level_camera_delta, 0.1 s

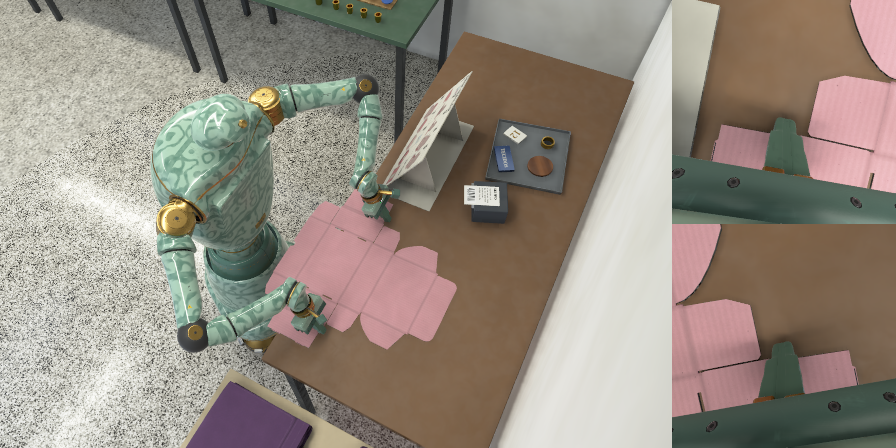R -172 1700 658, 32 93 -18, -48 0 -88, 0. L 48 1700 1052, 35 93 -12, -47 7 -88, 0. Base. Camera 1715, -6 85 52, 100 7 0

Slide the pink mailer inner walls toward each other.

R497501502502500502500 L497499503502500502500 B500500500
